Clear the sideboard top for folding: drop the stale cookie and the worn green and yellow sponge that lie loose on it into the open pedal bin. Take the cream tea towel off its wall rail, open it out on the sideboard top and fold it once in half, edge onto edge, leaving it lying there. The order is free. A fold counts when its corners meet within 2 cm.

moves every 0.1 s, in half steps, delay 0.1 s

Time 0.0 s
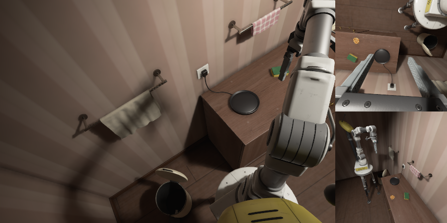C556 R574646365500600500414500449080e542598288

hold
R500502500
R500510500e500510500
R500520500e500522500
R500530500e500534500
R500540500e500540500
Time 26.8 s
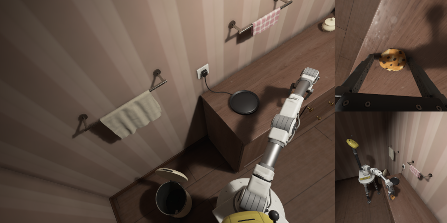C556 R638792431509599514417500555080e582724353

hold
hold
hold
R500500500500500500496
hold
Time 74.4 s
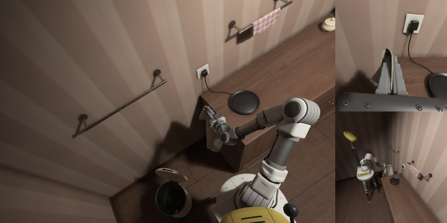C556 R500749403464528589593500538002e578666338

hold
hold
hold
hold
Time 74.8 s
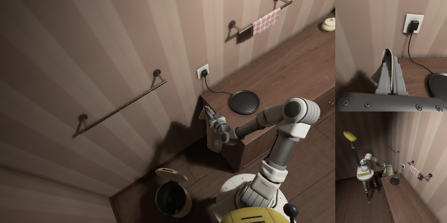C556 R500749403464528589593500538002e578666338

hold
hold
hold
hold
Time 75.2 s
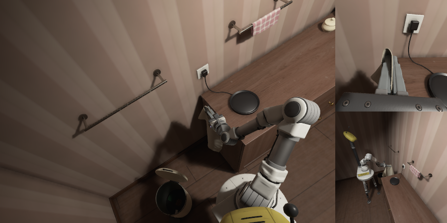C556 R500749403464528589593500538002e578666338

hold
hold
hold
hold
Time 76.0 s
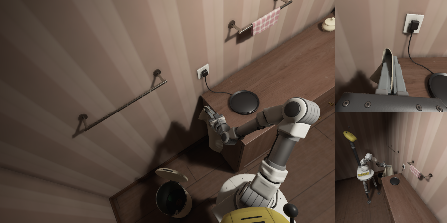C556 R500749403464528589593500538002e578666338

hold
hold
hold
hold
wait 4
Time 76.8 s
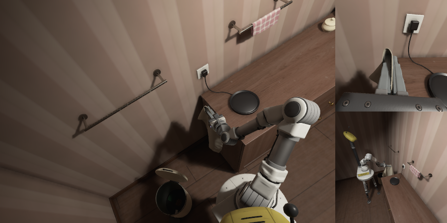C556 R500749403464528589593500538002e578666338

hold
hold
hold
hold
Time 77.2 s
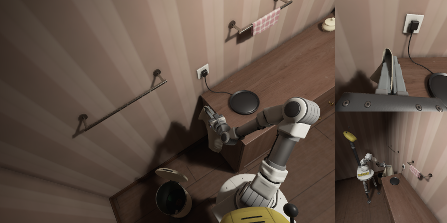C556 R500749403464528589593500538002e578666338

hold
hold
hold
hold
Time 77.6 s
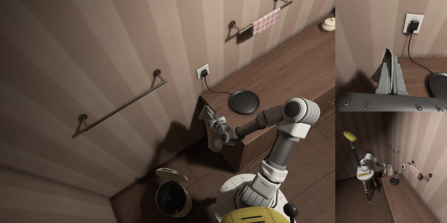C556 R500749403464528589593500538002e578666338

hold
hold
hold
hold
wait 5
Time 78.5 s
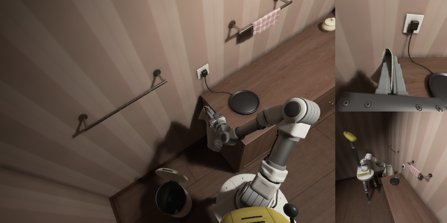C556 R500749403464528589593500538002e578666338

hold
hold
hold
hold
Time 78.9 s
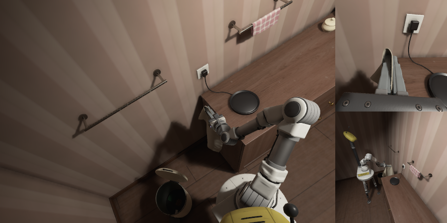C556 R500749403464528589593500538002e578666338

hold
hold
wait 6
R511512506
R527524511
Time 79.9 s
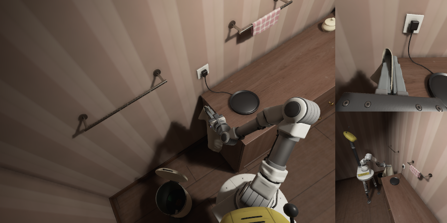C556 R500749403464528589593500538002e579667338

R542538518e534532504
R549544521e538538503
R553550524e542544501
R555550524e545546498
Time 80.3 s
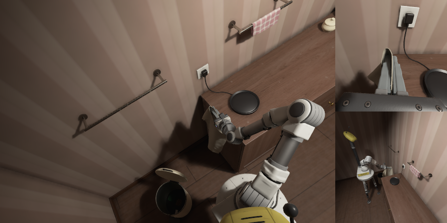C556 R508756406464528589593500538002e584672339

R559548525e544542494
R560542527e541536489
R560538529498498500500e538528482
R563534532e538522478
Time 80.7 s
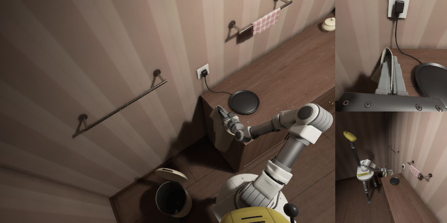C556 R520766412464528589593500538002e593681338

R563526534498496500500e535516476
R563522535496496497500e533512473
R566518538496496497500e531512473
R566516538496496499500
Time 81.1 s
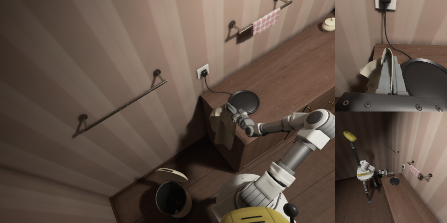C556 R533771419462530587592500540002e600685333

R566516538496498499500
R562516537496498499500e547548464
R564514538496496497500e557568453
R565514536496496497500e560582446
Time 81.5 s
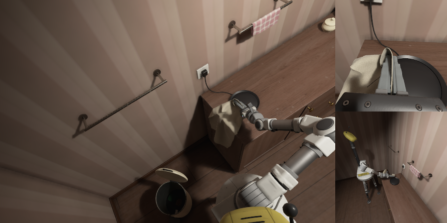C556 R547775427460533585590500543002e611694324

R552510529e546574455
R535508518e527552472
R519504509500500500500e513524486
Re503504496
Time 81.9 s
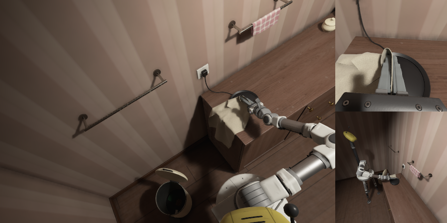C556 R555777431459534584590500544002e617705318

hold
hold
hold
hold
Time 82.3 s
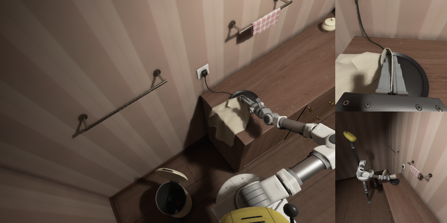C556 R555777432459534584590500544002e617705318

hold
hold
hold
hold
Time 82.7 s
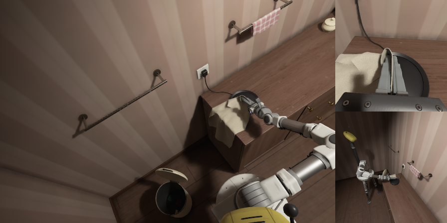C556 R555777432459534584590500544002e617705318

hold
hold
hold
hold
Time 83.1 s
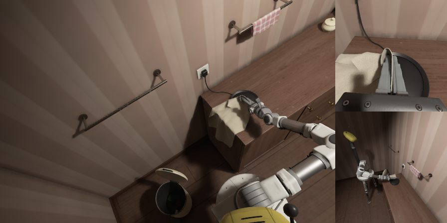C556 R555777432459534584590500544002e617705318

hold
hold
hold
hold
hold
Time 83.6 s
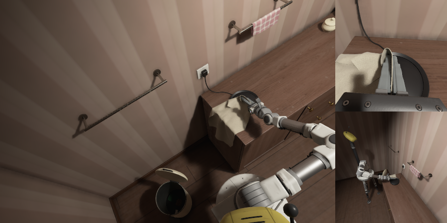C556 R555777432459534584590500544002e617705318

hold
hold
hold
hold
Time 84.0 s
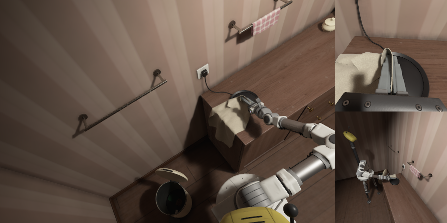C556 R555777432459534584590500544002e617705318

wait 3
R492486499498496500500
R484472497498492498500e506502487
R474456497496486497500e507496485
R466446496496484497500e507492483
R464440496496482497500e502488490
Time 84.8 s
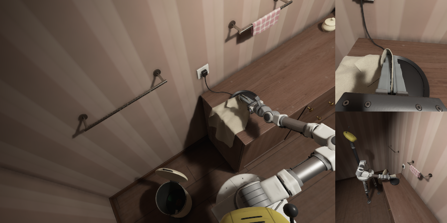C556 R551770431454536581587500550002e618704316

R465440494496482497500e502490490
R465440494494482497500e504496489
R463440493494482497500e503498492
R459440493494482497500e500500500
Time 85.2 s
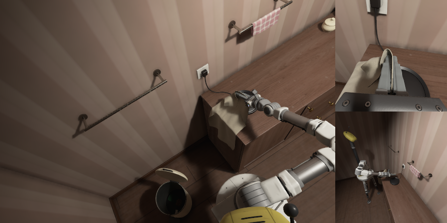C556 R544758430445540574580500560002e618701314

R455440492496480497500e497496506
R443434488495480495500e489486514
R432428484495478495500e485474518
R424426482493476493500e477466526
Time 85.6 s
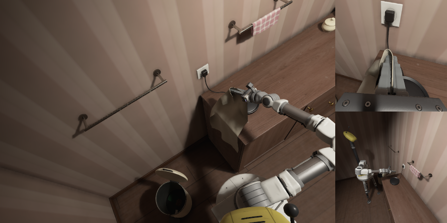C556 R536747429438543566573500568002e617699315

R428428483493476493500e475468528
R441444488495482495500e477476526
R459464491496488497500e485486518
R479480494e492492509
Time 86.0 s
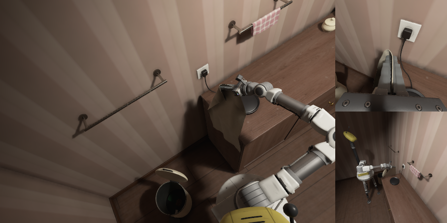C556 R521733425431549553561500579002e612692321

Re497500504
hold
hold
hold
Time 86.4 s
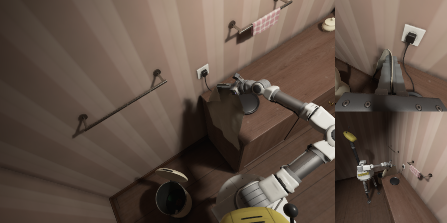C556 R519731425431550552560500580002e612692321

hold
hold
hold
hold
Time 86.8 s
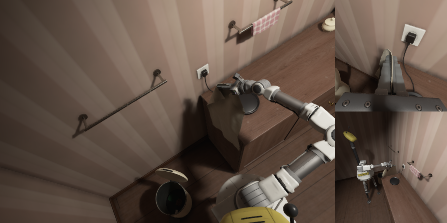C556 R519731425431550552560500580002e612692321

hold
hold
hold
hold
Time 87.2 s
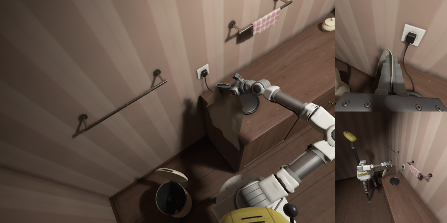C556 R519731425431550552560500580002e612692321

hold
hold
hold
hold
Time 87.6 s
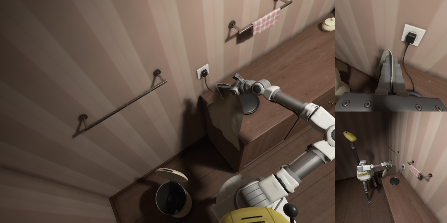C556 R519731425431550552560500580002e612692321

hold
hold
hold
hold
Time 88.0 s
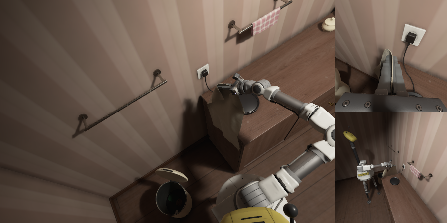C556 R519731425431550552560500580002e612692321

hold
hold
hold
hold
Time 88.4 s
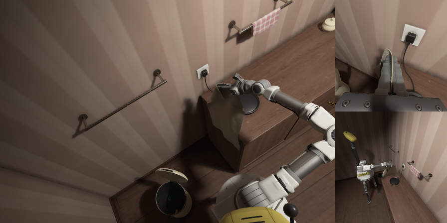C556 R519731425431550552560500580002e612692321

hold
hold
hold
hold
hold
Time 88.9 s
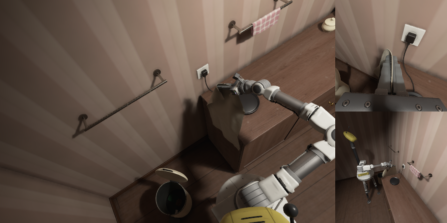C556 R519731425431550552560500580002e612692321

hold
hold
hold
hold
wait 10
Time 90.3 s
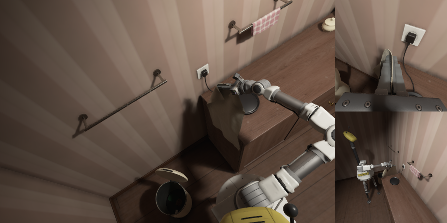C556 R519731425431550552560500580002e612692321

hold
R501492506498492498500
R500482512499484496500
R501472518497476493500
R502464521497472493500
R502460523495468493500
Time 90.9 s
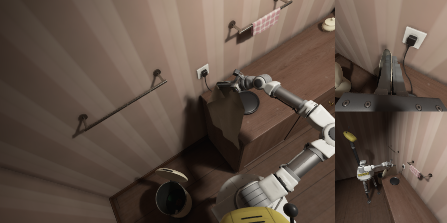C556 R520727427427553543550500587002e609697328

R502462521495468493500e462516556
R501470516497476493500e465510547
R502480511499484496500e474504532
R501490506
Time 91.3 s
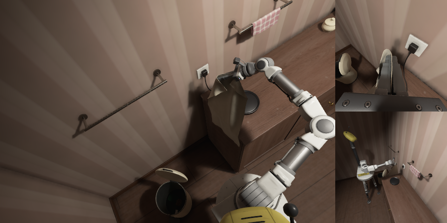C556 R520720431422557527533500594002e603699337

hold
hold
hold
hold
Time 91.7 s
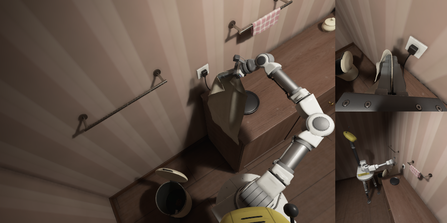C556 R520719432422557525531500595002e602699338

hold
R500500500500498500500
hold
hold
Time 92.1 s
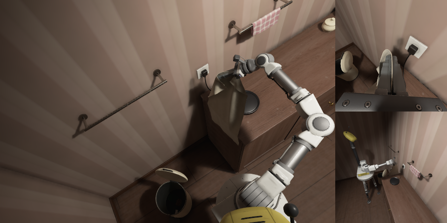C556 R520719432422557525531500595002e602699338

hold
hold
hold
hold
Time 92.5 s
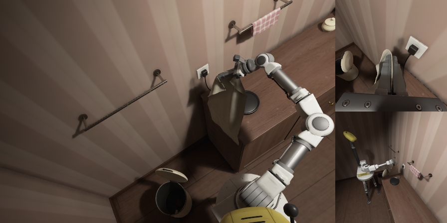C556 R520719432422557525530500595002e602699338

hold
hold
hold
hold
hold
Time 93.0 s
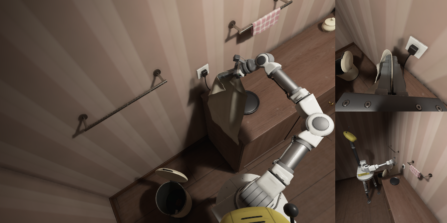C556 R520719432422557525530500595002e602699338

hold
hold
hold
hold
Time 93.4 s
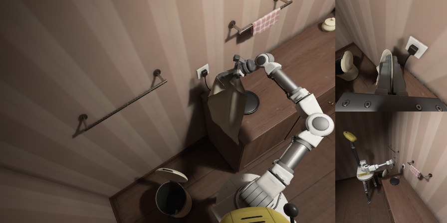C556 R520719432422557525530500595002e602699338

hold
hold
hold
hold
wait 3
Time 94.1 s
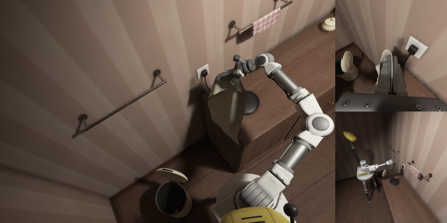C556 R520719432422557525530500595002e602699338

hold
hold
hold
hold
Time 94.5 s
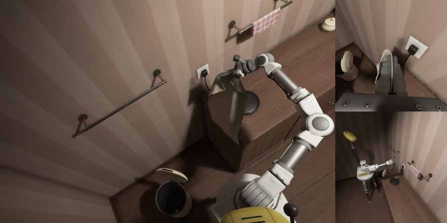C556 R520719432422557525530500595002e602699338

R509512504502508502500
R519528507503518505500
R532546512505530507500
R540558517506536509500
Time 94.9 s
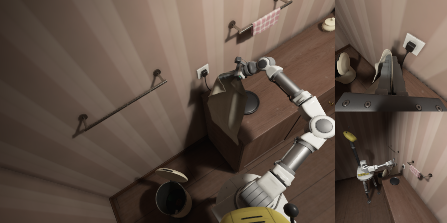C556 R523724433424555535541499591002e606701333

R546560518506540509500e542518448
R547562519506542509500
R551558519508542510500
R555556520508542510500
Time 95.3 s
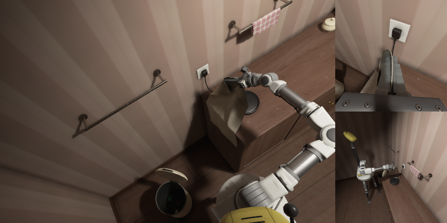C556 R532735436432548555562499578002e612703326

R559550523508540512500
R563544523506538511500
R569536524504530511500
R571530525500520512500
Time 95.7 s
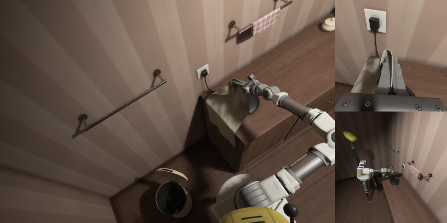C556 R544745441446540574581501559002e615699320

R573524525500514512500
R572516527500514512500
R572512527500514512500
R576508530500512512500
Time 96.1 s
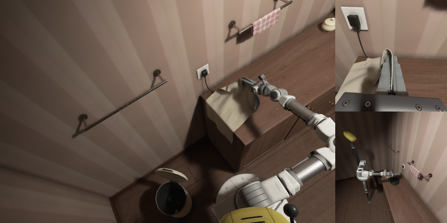C556 R560750447451536580587509549002e619710317

R576508528500512512500
R574508527500512512500
R572508527500512512500
R574506529500512512500
